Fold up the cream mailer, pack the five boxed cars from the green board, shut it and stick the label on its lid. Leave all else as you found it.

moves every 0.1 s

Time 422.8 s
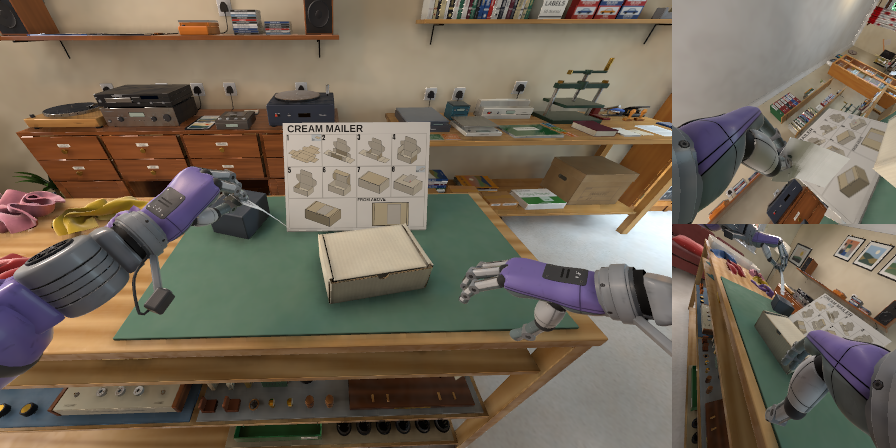C537 R563589307482597516428476565068t515505624i521589626m504589625r488589621e626525225 L460559344530552580456582464000t515458624i520448625m503448625r488454620e383563243 E500538

B500461529
B500461529
B500462528
B499464527
B499465526
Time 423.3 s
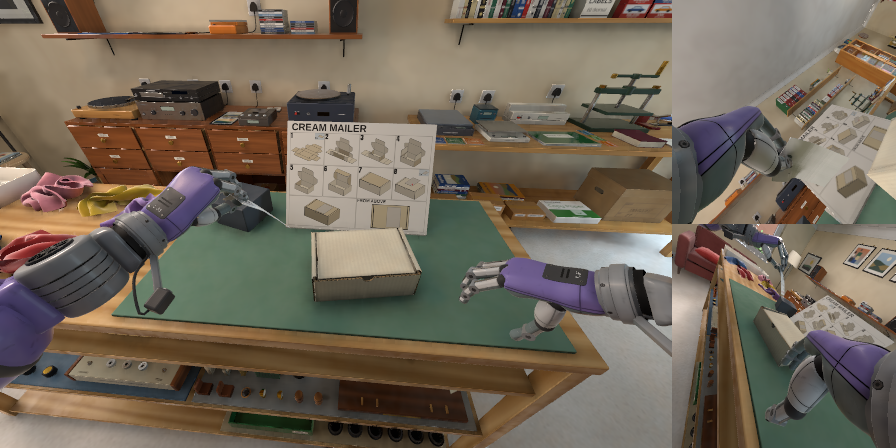C537 R563589307482597516428476565068t515505624i521589626m504589625r488589621e626525225 L460559344530552580456582464000t515458624i520448625m503448625r488454620e383563243 E500538

Lt500485494m501506496 B500466525
B500466525
B500467524
B499468523
B499470522
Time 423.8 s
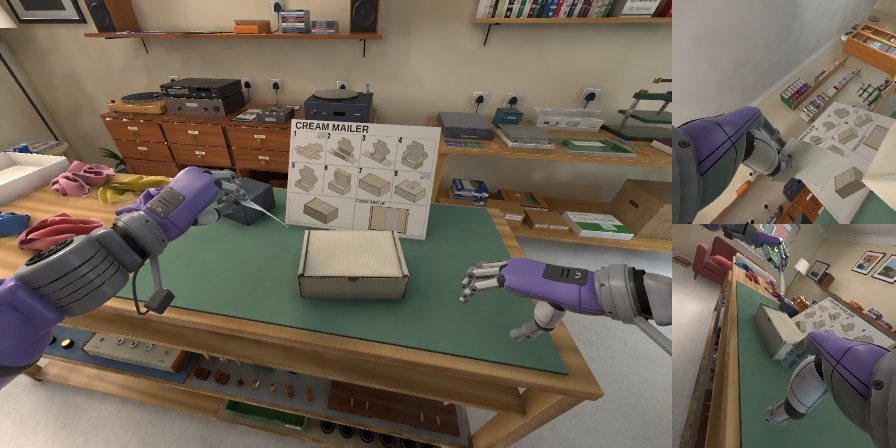C537 R563589307482597516428476565068t515505624i521589626m504589625r488589621e627525225 L460559344530552580456582464000t514458624i520448625m504448624r488454620e383563243 E500538

B500472521
B500473520
B500475519
B499477517
B499478516
